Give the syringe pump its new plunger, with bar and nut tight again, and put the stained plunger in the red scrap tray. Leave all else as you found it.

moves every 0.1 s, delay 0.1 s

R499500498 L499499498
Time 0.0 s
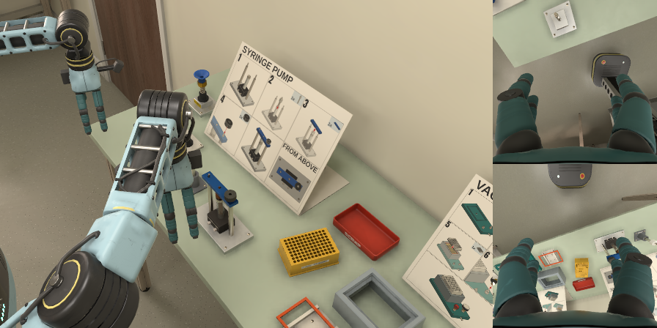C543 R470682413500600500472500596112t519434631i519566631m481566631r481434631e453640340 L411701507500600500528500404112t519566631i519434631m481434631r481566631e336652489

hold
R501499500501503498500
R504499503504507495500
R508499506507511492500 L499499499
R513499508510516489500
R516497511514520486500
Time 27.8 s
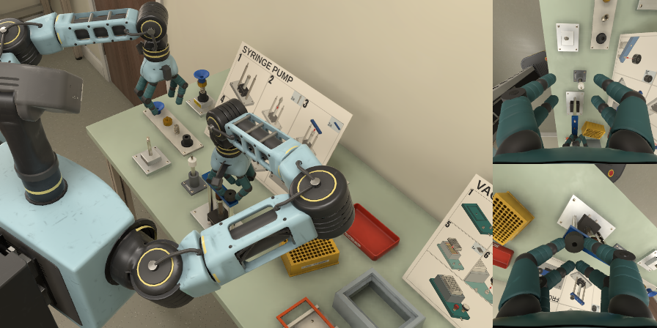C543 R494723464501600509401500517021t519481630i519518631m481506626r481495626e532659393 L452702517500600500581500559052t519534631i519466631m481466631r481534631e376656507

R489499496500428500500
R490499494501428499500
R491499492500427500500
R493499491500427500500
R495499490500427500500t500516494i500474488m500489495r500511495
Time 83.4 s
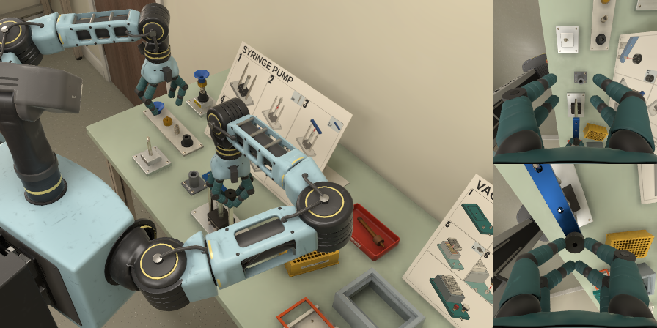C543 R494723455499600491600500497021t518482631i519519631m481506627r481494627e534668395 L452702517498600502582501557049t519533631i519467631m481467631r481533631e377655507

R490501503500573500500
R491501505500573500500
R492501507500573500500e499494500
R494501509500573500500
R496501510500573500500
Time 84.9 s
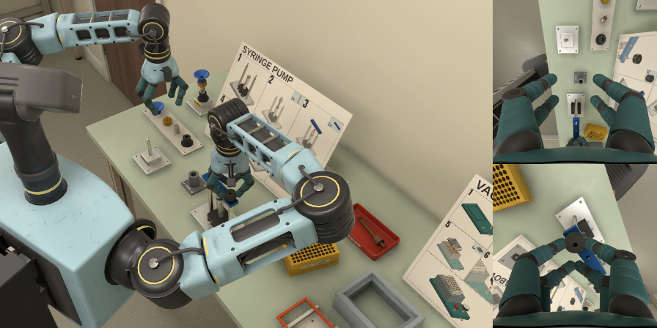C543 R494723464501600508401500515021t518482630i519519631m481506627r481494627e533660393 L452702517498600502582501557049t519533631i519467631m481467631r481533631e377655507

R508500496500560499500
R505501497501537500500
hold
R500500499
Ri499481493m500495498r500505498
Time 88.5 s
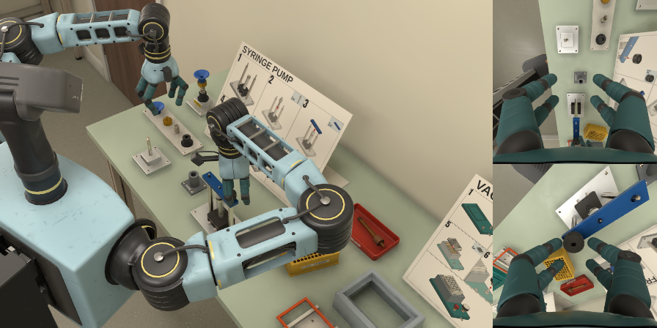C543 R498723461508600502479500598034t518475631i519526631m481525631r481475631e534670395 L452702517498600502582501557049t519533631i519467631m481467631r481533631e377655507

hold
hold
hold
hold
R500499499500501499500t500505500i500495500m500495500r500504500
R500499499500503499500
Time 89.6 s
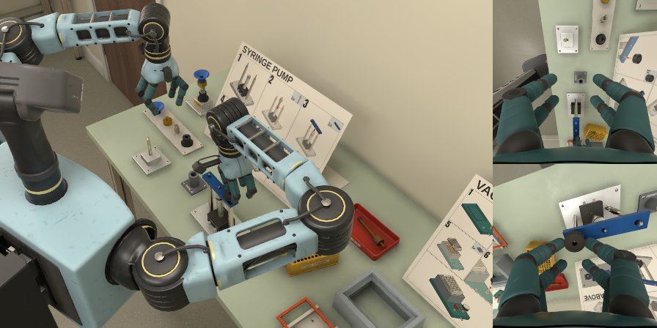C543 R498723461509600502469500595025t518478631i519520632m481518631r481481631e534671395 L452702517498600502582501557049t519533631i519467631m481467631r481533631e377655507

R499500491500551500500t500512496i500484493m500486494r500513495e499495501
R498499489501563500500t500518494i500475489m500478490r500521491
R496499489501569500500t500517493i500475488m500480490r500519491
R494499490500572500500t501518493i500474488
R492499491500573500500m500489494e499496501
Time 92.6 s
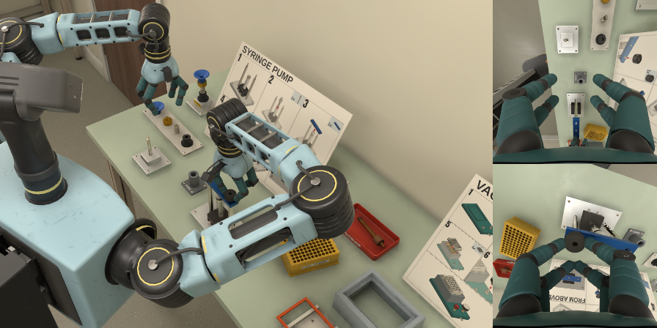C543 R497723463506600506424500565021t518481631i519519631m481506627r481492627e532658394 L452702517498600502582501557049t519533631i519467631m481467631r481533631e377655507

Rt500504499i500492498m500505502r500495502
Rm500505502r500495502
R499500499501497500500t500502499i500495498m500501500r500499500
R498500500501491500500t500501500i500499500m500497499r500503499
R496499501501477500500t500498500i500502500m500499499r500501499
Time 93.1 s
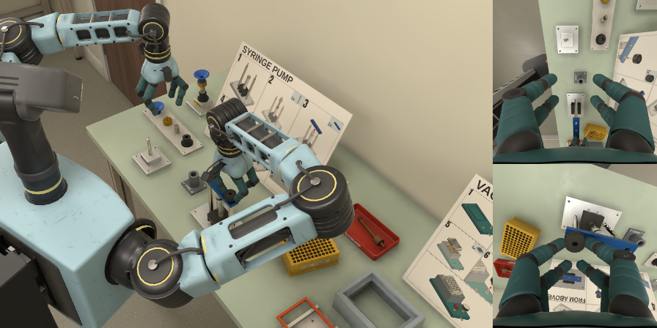C543 R497723463506600507422500563023t518480631i519520631m481510628r481488629e532658394 L452702517498600502582501557049t519533631i519467631m481467631r481533631e377655507

R494499502500457500500t500496500i500504500m500502499r500498499
R491500502500440500500t500493500i500507500m500511501r500491501
R489500501500431500500i500505499m500513502r500489502e502507501
R489500498500427500500t500498500i500502500m500512503r500490503
R489499496500426500500m500508502r500493502
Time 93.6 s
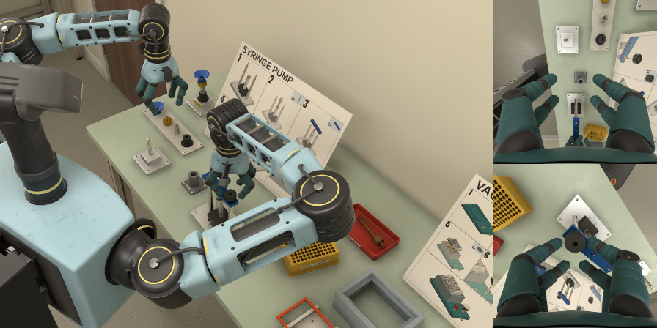C543 R494723464499600509400500495036t518474632i519526631m481518629r481481629e533661394 L452702517498600502582501557049t519533631i519467631m481467631r481533631e377655507

R490499493500426500500i500499500
R491499492500426500500t500501500m500503501r500497501
R493500490500426500500e501506501
R495500489500426500500
R497500489500426500500r500499500
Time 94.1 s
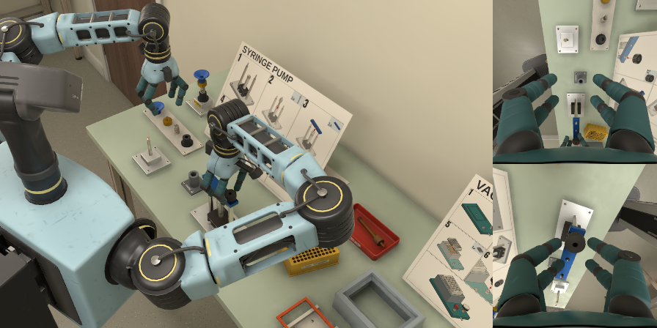C543 R490723461492600503460500408034t518475631i519525631m481524631r481476631e534664394 L452702517498600502582501557049t519533631i519467631m481467631r481533631e377655507

R499499488500426500500
R502500489500425500500
R504500489500425500500e500503502
R507500491500426500500
R508499492500426500500
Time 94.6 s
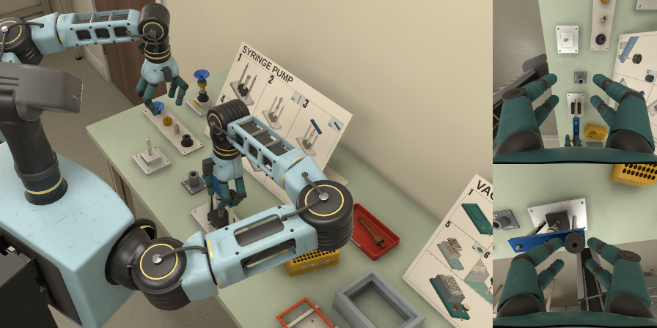C543 R490723457493600495556500417034t518475631i519525631m481525631r481475631e534667394 L452702517498600502582501557049t519533631i519467631m481467631r481533631e377655507

R509499495500426500500
R510500497500426500500
R510500499500426499500e500504502
R510499501500426500500e500502501
R509499504500425499500e500501501
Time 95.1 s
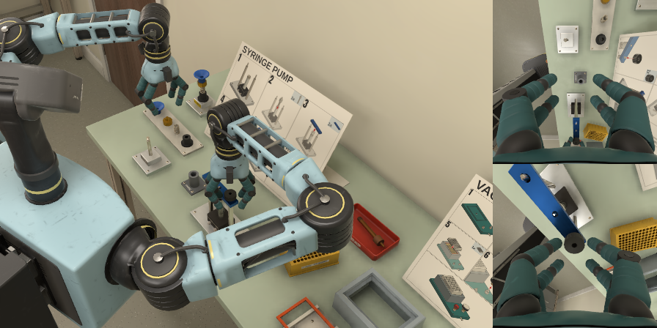C543 R495723455502600492597500523034t518475631i519525631m481525631r481475631e534669395 L452702517498600502582501557049t519533631i519467631m481467631r481533631e377655507

R508499506500425500500e500500500
R506500508500426499500
R504500509500426500500
R501500509500426500500
R499499510500426500500
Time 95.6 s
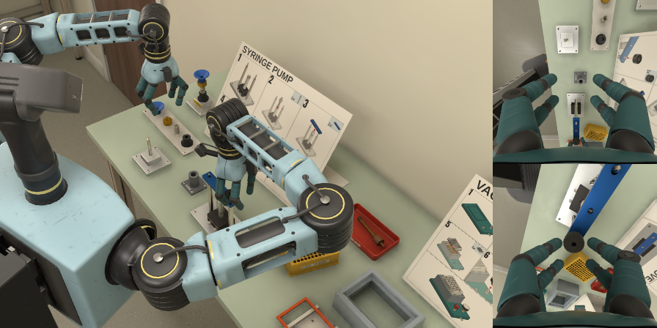C543 R498723458508600498522500598034t518475631i519525631m481525631r481475631e534670395 L452702517498600502582501557049t519533631i519467631m481467631r481533631e377655507

R498499508500439499500
R499500504500462499500
R499500501
hold
hold
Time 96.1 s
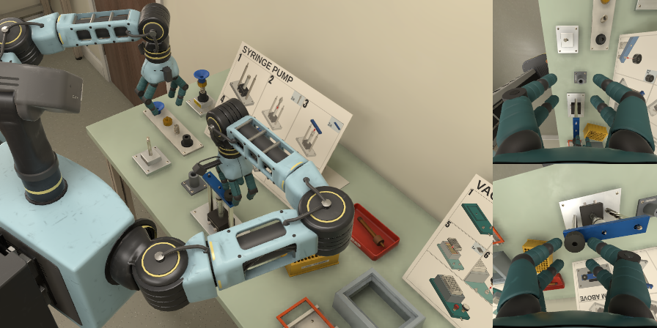C543 R498723461508600504457500590034t518475631i519525631m481525631r481475631e535671395 L452702517498600502582501557049t519533631i519467631m481467631r481533631e377655507

hold
R499499499500501500500t500506500i500495500m500495500r500505500
R499499499500503500500
R500499499500505500500t500506500i500494500m500495500r500505500
R500499498500508500500t500501500i500494500m500495500r500505500
R500499497500514500500t500505498i500494498m500495498r500506498
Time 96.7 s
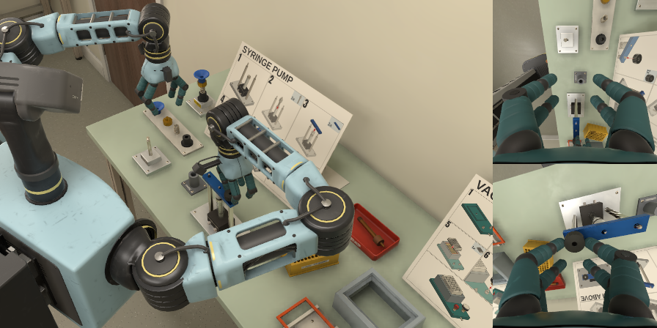C543 R498723461508600503462500592024t518479632i519520632m481519631r481480631e535671395 L452702517498600502582501557049t519533631i519467631m481467631r481533631e377655507

R500500496500522500500t500512495i500485494m500486494r500514494e499496501
R500500494500537500500t500518493i500476489m500479490r500522490
R499499492500551500500t501518493i500476489m500481491r500519491
R498499490500563500500m500488495r500511495
R496499490500569500500t500517493m500491496
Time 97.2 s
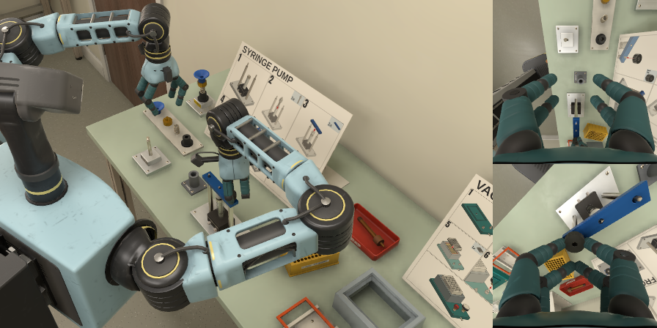C543 R498723459509600499509500600020t518481631i519518631m481506626r481494626e534670395 L452702517498600502582501557049t519533631i519467631m481467631r481533631e377655507

R493499490500572500500t500516494i500477490m500492496r500508496e499496501
R492499492500573500500i500478490r500508496e499494501
R490499493500573500500
R489499495500573500500
R488499498500573500500t500515495m500493497r500507497
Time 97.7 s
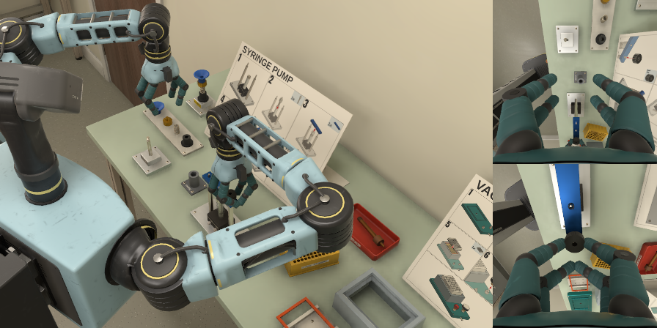C543 R495723455503600492595500530020t518482631i519518631m481506626r481494626e534668395 L452702517498600502582501557049t519533631i519467631m481467631r481533631e377655507

R488499500501573500500i500479491
R489499503501574500500e499496500
R490499505501574500500m500494497e499496500
R491499507500574500500t501514494i500480491r500506497e499494500
R493499508500573500500t501513495i500481492m500495498r500505498e499495500
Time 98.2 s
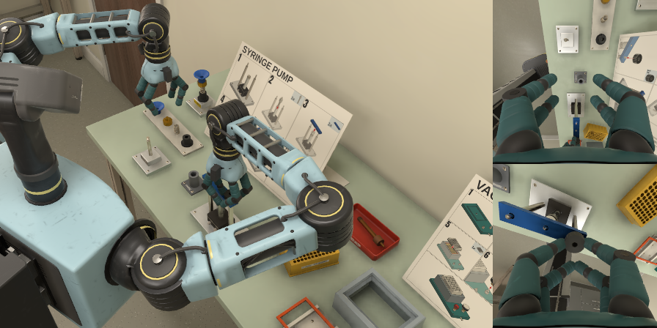C543 R490723456494600494571500429021t518482631i519519631m481506626r481494626e534667395 L452702517498600502582501557049t519533631i519467631m481467631r481533631e377655507

R495499509500573500500m500496498r500504498e499495500
R497499510501573500500r500505498e499494499
R500499510501573500500m500495497e499492498
R502499510501573500500
R504499509501573500500
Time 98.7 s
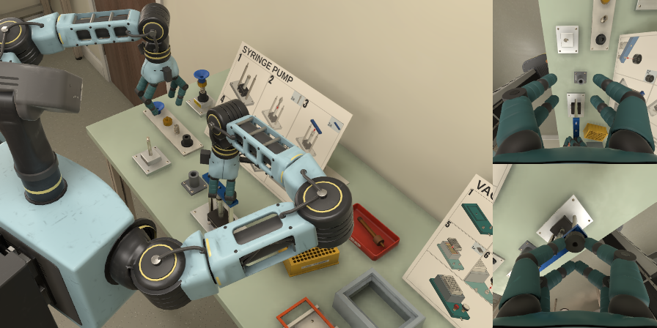C543 R489723461492600502470500405021t518482631i519519631m481506626r481494627e534664394 L452702517498600502582501557049t519533631i519467631m481467631r481533631e377655507

R506499508500573500500
R508499506500573500500i500479491m500494497r500506497
R509499504500573500500
R510499502500573500500e497489500
R510499500500573500500
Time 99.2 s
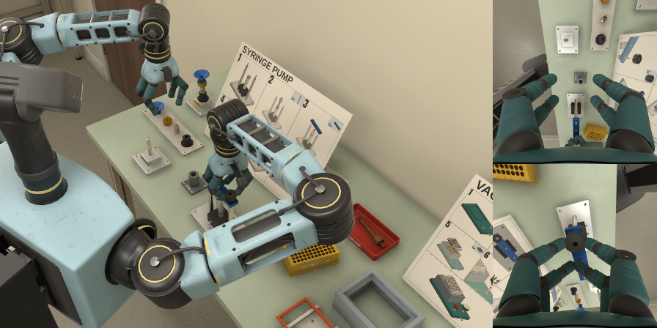C543 R493723464498600508402500482021t519482631i519519631m481506626r481494626e533661394 L452702517498600502582501557049t519533631i519467631m481467631r481533631e377655507

R510499497500574500500
R509499495500570500500
R506499496500549499500
R502499497500525499500
hold
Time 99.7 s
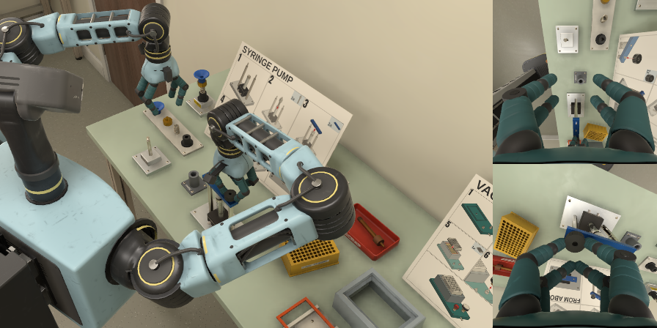C543 R497723463505600507421500562021t519482631i519519631m481506626r481494626e532658393 L452702517498600502582501557049t519533631i519467631m481467631r481533631e377655507

hold
Rt500514495i500478491m500493497r500507497
hold
hold
R498498499
hold
Rt500513495i501479491m500494497r500506497
hold
Rt500512496i501480492m500495498r500505498
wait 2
R497498500500495501500t500507498i500490497m500497499r500503499
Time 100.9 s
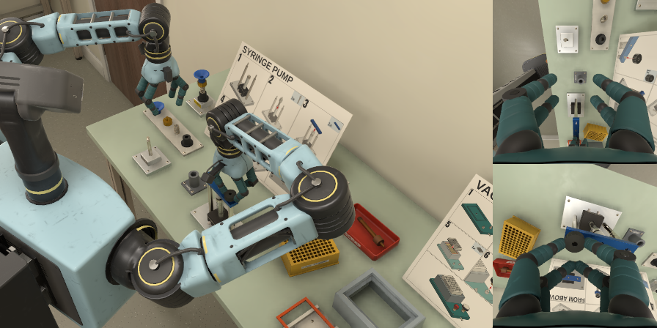C543 R497723463506600507423500564021t518481631i519518631m481506627r481494627e532658394 L452702517498600502582501557049t519533631i519467631m481467631r481533631e377655507

R496498501500486501500t500501500i500501500m500500499r500500499
R494499502500467501500t500498500i500502500m500502500r500498500
R491499502500448500500t500497500i500504500m500504500r500496500
R489499501500435500500t500495499i500506500m500510502r500489502e501506502
R489499500500429500500t500495499i500506500m500513503r500487503e501506502
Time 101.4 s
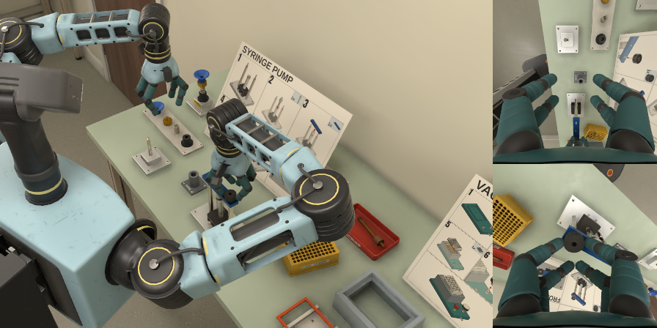C543 R494723464501600509401500516029t518477631i519522631m481511627r481489627e533660394 L452702517498600502582501557049t519533631i519467631m481467631r481533631e377655507

R489500498500427500500t500497500i500503500m500512503r500488503e502507501
R490500495501426500500t500500501m500509502r500491502e502509501
R491500493501426500500t500501500
R492500491501425500500t500501500m500504501r500497501
R494499490500425500500r500498501
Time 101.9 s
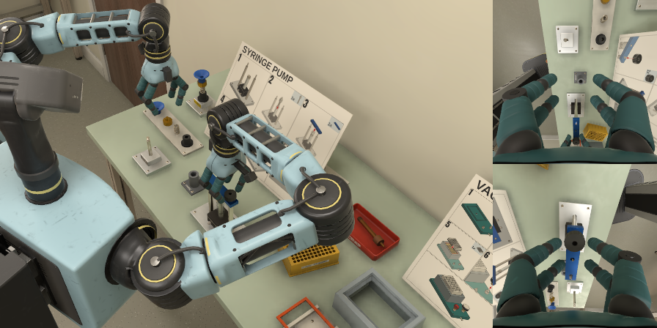C543 R490723463493600506432500427035t518475631i519526631m481523630r481477630e533663394 L452702517498600502582501557049t519533631i519467631m481467631r481533631e377655507

R496499489500426500500
R499500488500426500500e501506501
R501500488500426500500e501506501
R503500488500426500500e500504502
R505499490500426500500e500505503
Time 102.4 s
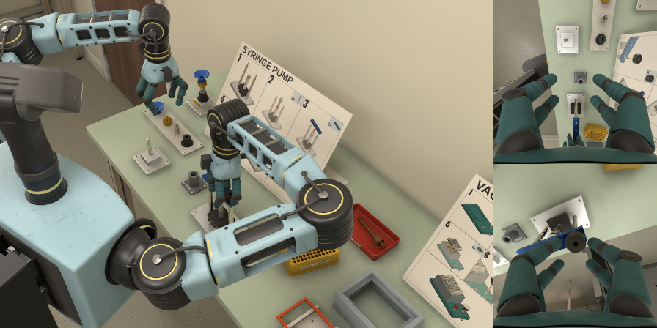C543 R490723457492600496546500411035t518475631i519526631m481525631r481475631e534667394 L452702517498600502582501557049t519533631i519467631m481467631r481533631e377655507

R507499492500426501500e500503502
R509500494500425500500
R510500496500425500500
R510500498501426500500
R510499500501426500500
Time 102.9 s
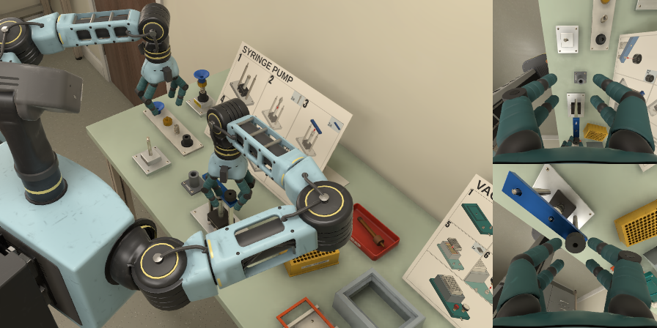C543 R493723455499600491600500491035t518475631i519526631m481525631r481475631e534668395 L452702517498600502582501557049t519533631i519467631m481467631r481533631e377655507

R509500502500426500500e500502501
R508499505500426500500e500501501
R507499507500426500500e500501501
R505499508500426500500e500502501
R503500509501426500500e500503501
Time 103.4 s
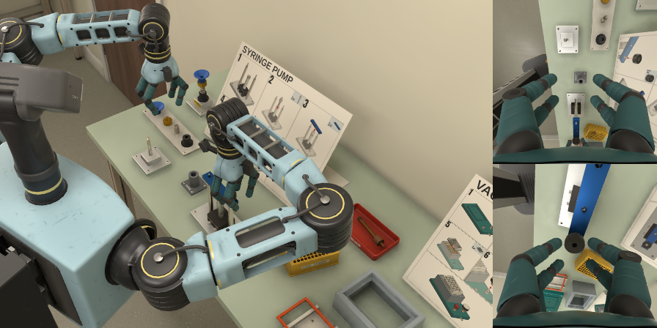C543 R497723458507600496543501590035t518475631i519526631m481525631r481475631e534669395 L452702517498600502582501557049t519533631i519467631m481467631r481533631e377655507

R500500510501426500500e500503501
R499500510501430500500
R498500506500450499500
R499499503500474500500
R499499500500491500500
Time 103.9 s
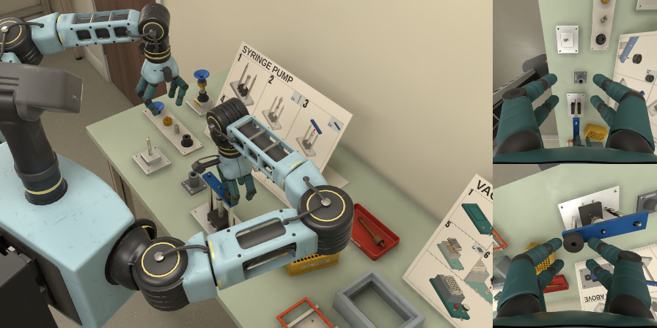C543 R498723461508600503461500592035t518475631i519526631m481525631r481475631e534671395 L452702517498600502582501557049t519533631i519467631m481467631r481533631e377655507

hold
hold
R499500499500502500500t500505500i500495500m500496500r500505500
R499500499501503499500
R500500498501505499500t500505500i500495500m500496500r500505500
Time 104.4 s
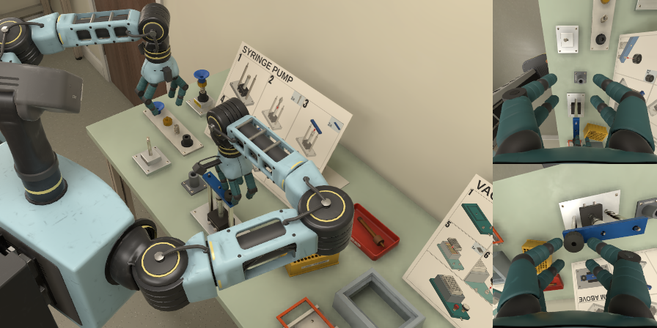C543 R498723461507600503458500591028t518478631i519523631m481522631r481478631e535671395 L452702517498600502582501557049t519533631i519467631m481467631r481533631e377655507

R500500498501508499500t500500499i500495500m500496500r500505500
R500500497500514500500t500499500i500495500m500496500r500504500
R500500496500522500500t500501500i500499500m500501500r500501500
R501500493500536500500t500508498i500491496m500492497r500509496
R501500491500551500500t500515495i500481492m500483493r500518492
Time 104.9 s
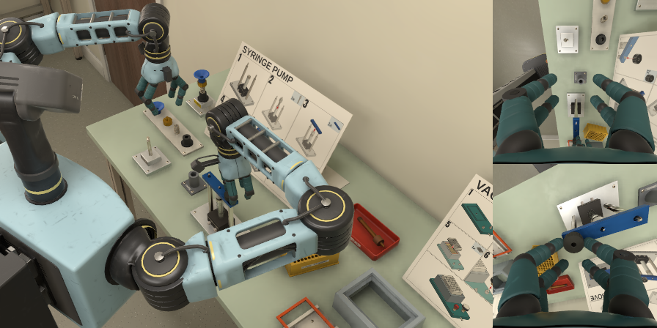C543 R498723460509600502483500599023t518479631i519519631m481518630r481484631e535671395 L452702517498600502582501557049t519533631i519467631m481467631r481533631e377655507

R499500489500563500500t500518493i500475489m500477490r500523489e499496501
R496499489500569500500t500516494i500476489m500483492r500517492
R494499490500572500500t500517494i500474489m500488495
R492499491500573500500
R491499492500573500500i500474488
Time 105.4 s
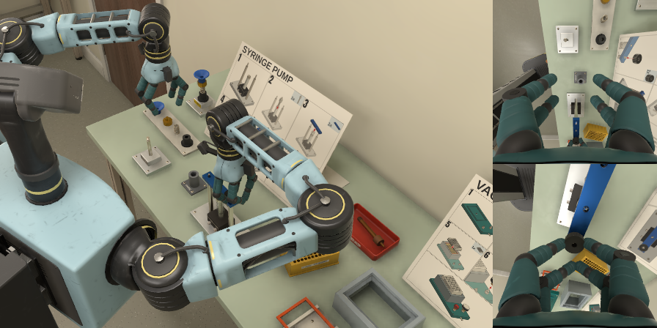C543 R497723456506600494574500568020t518481630i519518631m481507627r481495626e534670395 L452702517498600502582501557049t519533631i519467631m481467631r481533631e377655507

R489499494500573500500e500497500
R489500497501573500500i500475488e500496499
R488500499501573500500e500496499
R489500501501573501500t500515494i500476489m500490495r500510495e499497500
R489499504500573501500e499497501
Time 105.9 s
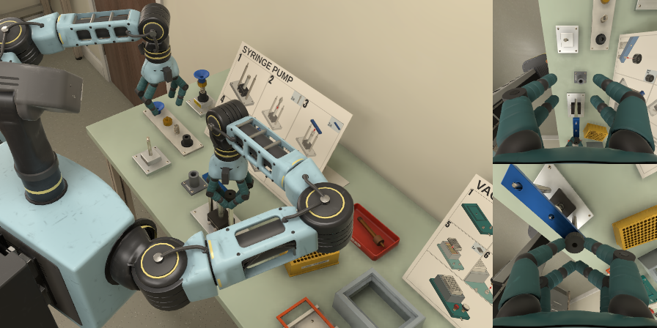C543 R493724455499600492597499476020t518481630i519518631m481506627r481495626e534669395 L452702517498600502582501557049t519533631i519467631m481467631r481533631e377655507

R491499506500573501500e499496500
R492499508500573500500t500515495i500477490m500491496r500509496
R494499509500573500500m500491495
R496499510501573500500
R499499510501573500500t501514495i500478490
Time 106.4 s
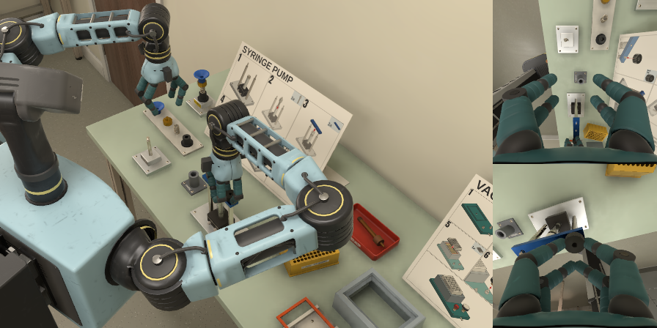C543 R489723458492600498524500403020t518481630i519518631m481507627r481495627e534667394 L452702517498600502582501557049t519533631i519467631m481467631r481533631e377655507

R501499510501573500500i500478491m500492496r500508496e499492499
R503500509501573500500t500513495i500479491m500493496r500507496e499492499
R505500508501573500500t500513496m500494497e498491500
R507500507501573500500t500512496i500480492r500507497e498492500
R509499505500573501500e498492500
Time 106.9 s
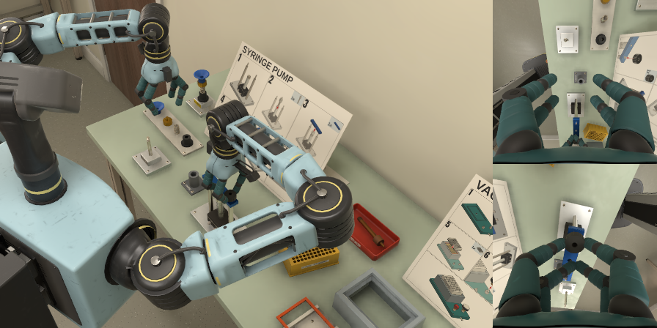C543 R491724463496600508418501443021t518481631i519518631m481507627r481495626e533663394 L452702517498600502582501557049t519533631i519467631m481467631r481533631e377655507

R510499503500574501500
R510499500500574500500
R510500498500573500500
R509500496501569500500
R506499496501549500500i500481492m500494497r500506497
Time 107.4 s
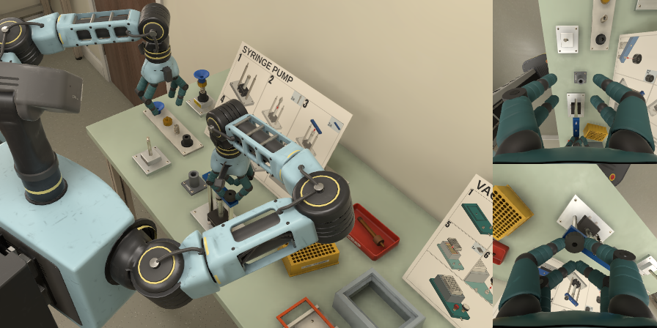C543 R496724463504600508411500546021t519481631i519518631m481507627r481495627e533661394 L452702517498600502582501557049t519533631i519467631m481467631r481533631e377655507

hold
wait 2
R500500499500500500500
Rt500509497i500485495m500496498r500504498
R499500500500495500500t500503499i500495498m500499499r500501499
R498499501499486500500t500499500i500501500m500501500r500499500e499498502
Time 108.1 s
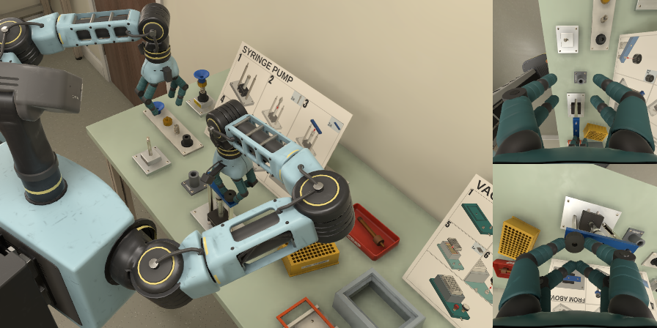C543 R497724463506600507423500564021t519481631i519519631m481507627r481495627e533660393 L452702517498600502582501557049t519533631i519467631m481467631r481533631e377655507

R495500502499467500500t500497500i500503500m500503500r500497500
R493500502499448500500t500495500i500505500m500505500r500495500
R490500501500435500500t500493500i500506500m500511502r500486502
R489499500500430500500t500496500m500512503r500485503
R489499498500429500500t500499500i500502500m500511503r500487503e502508501
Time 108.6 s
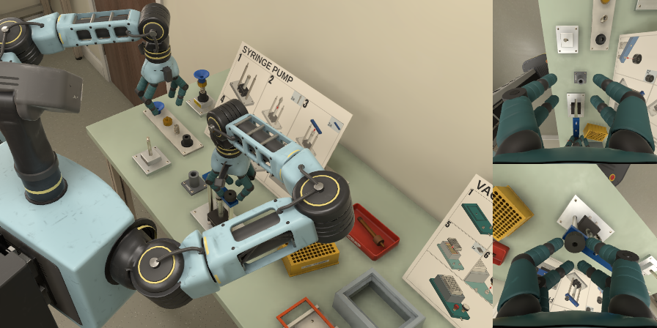C543 R494724464501600508400500506034t519474631i519525631m481515628r481486628e533662394 L452702517498600502582501557049t519533631i519467631m481467631r481533631e377655507

R490499496500429500500t500501500m500507502e501506502
R491500494500429500500i500499500m500504501e501506501
R492500492500429500500r500498501e501506501
R494500490500428500500m500502501r500498501e501507501
R495499489500428501500e501508502
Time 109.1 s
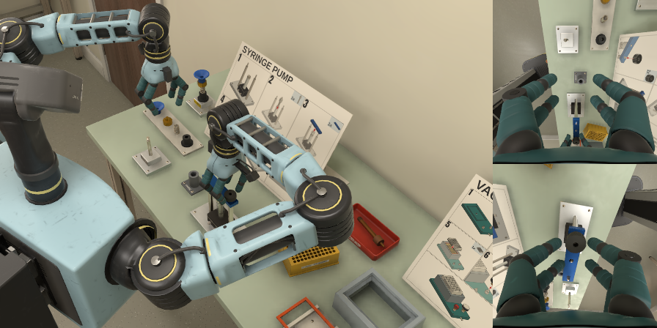C543 R490724462493600504446500416034t519475631i519525631m481524631r481476631e534665394 L452702517498600502582501557049t519533631i519467631m481467631r481533631e377655507

R498500488500428501500e501507501
R500499489500429501500
R503500489500429500500
R504499490500429500500
R506500491500428500500
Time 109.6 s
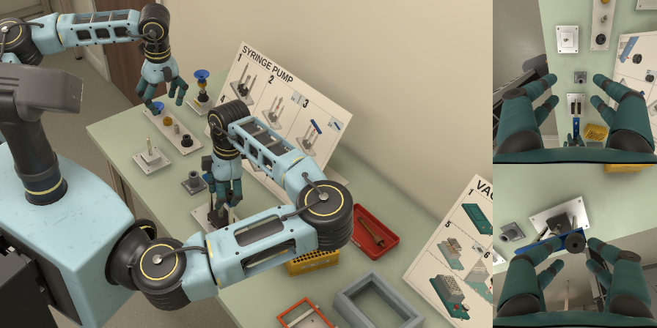C543 R490723457492600496548500412034t519475631i519525631m481525631r481475631e534668394 L452702517498600502582501557049t519533631i519467631m481467631r481533631e377655507

R507500492500428500500e500503502
R509500495500428500500e500500501
R510499497500429500500
R510499499500429500500
R509499501500429500500
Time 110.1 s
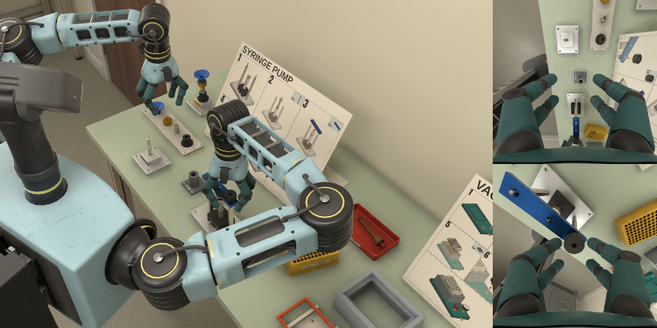C543 R494724455500600491600500500034t519475631i519525631m481525631r481475631e534669395 L452702517498600502582501557049t519533631i519467631m481467631r481533631e377655507

R509500503500429500500
R508500505500429500500
R506500507500428500500e500502501
R504500508500428500500e499500502
R502499509500428500500e499500502
